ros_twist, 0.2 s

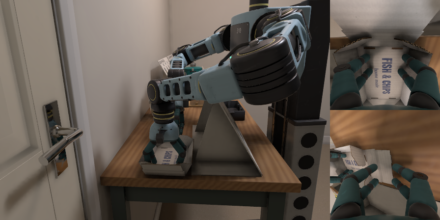R 347 -6 36, 9 50 -86, -28 -82 -50, 30, tips 19 -23 131, 19 23 131, -19 23 131, -19 -23 130. L 387 217 16, 0 0 -100, 99 -17 0, 66, tips 19 43 131, 19 -39 131, -19 -37 131, -19 38 131. Base. Camera 390 858 359, -1 -96 -27, -100 2 -4

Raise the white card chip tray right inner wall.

right_twist: {linear: {x: 0.003, y: -0.001, z: -0.002}, angular: {x: 0.04, y: -0.08, z: 0.10}}
right_gripper: {position: 0.031}
right_thumb: {thumb_x: 0.000, thumb_y: 0.000, thumb_z: 0.000}
right_index: {index_x: 0.000, index_y: 0.000, index_z: 0.000}
right_middle: {middle_x: 0.000, middle_y: 0.000, middle_z: 0.000}
right_ring: {ring_x: 0.000, ring_y: 0.000, ring_z: 0.000}
left_twist: {linear: {x: 0.000, y: -0.002, z: 0.000}, angular: {x: 0.00, y: 0.00, z: 0.00}}
left_gripper: {position: 0.072}
left_thumb: {thumb_x: 0.000, thumb_y: 0.000, thumb_z: 0.000}
left_index: {index_x: 0.000, index_y: 0.000, index_z: 0.000}
left_middle: {middle_x: 0.000, middle_y: 0.000, middle_z: 0.000}
left_ring: {ring_x: 0.000, ring_y: 0.000, ring_z: 0.000}
cmd_vel: {linear: {x: 0.000, y: 0.000}, angular: {z: 0.00}}
